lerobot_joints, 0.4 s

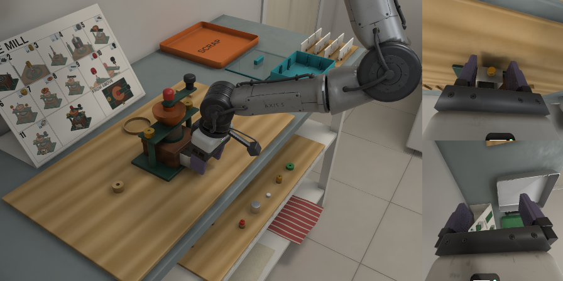R joints 49 24 -36 87 46 -115 35, 583 -214 1226, 0 0 -100, 0 100 0, 94. L joints 11 38 -78 109 22 -62 -18, 192 111 896, 0 -22 -98, 100 -3 1, 57. Torso joints 632. Base. Camera 829 525 1526, -68 -42 -60, -53 85 0
{"right_j1.pos": 48.9, "right_j2.pos": 23.7, "right_j3.pos": -35.8, "right_j4.pos": 87.1, "right_j5.pos": 46.4, "right_j6.pos": -115.2, "right_j7.pos": 34.7, "right_grip.pos": 100, "left_j1.pos": 10.6, "left_j2.pos": 38.0, "left_j3.pos": -78.2, "left_j4.pos": 108.7, "left_j5.pos": 22.1, "left_j6.pos": -61.9, "left_j7.pos": -18.4, "left_grip.pos": 60, "t1.pos": 632.4, "forward.pos": 0.0, "left.pos": 0.0, "turn_left.pos": 0.0}

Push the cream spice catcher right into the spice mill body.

{"right_j1.pos": 48.9, "right_j2.pos": 23.7, "right_j3.pos": -35.8, "right_j4.pos": 87.1, "right_j5.pos": 46.4, "right_j6.pos": -115.2, "right_j7.pos": 34.7, "right_grip.pos": 100, "left_j1.pos": 10.6, "left_j2.pos": 38.0, "left_j3.pos": -78.2, "left_j4.pos": 108.7, "left_j5.pos": 22.1, "left_j6.pos": -61.9, "left_j7.pos": -18.4, "left_grip.pos": 30, "t1.pos": 632.4, "forward.pos": 0.1, "left.pos": 0.0, "turn_left.pos": 0.0}
